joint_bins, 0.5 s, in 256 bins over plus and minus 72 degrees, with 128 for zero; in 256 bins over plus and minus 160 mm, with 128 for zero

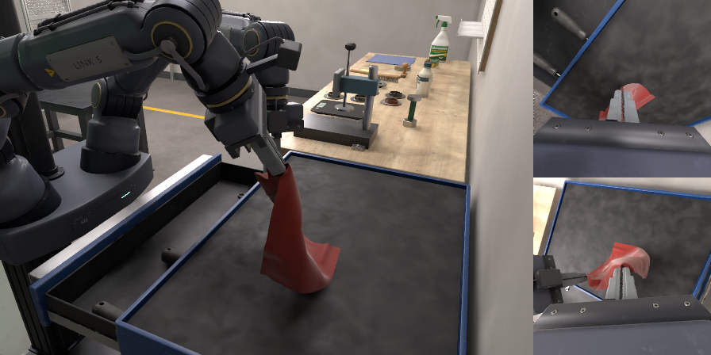R joints 2 51 29 28 -20 84 -14, 695 -161 328, 31 42 -85, 41 -87 -28, 2. L joints -26 57 -3 41 -10 80 -24, 628 -21 238, 12 -17 -98, 75 66 -3, 2. Torso joints 542. Camera 894 -634 572, -36 81 -46, 91 42 1

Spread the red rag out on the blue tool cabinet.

125 125 128 128 129 122 135 13 136 129 134 108 130 142 104 13 128
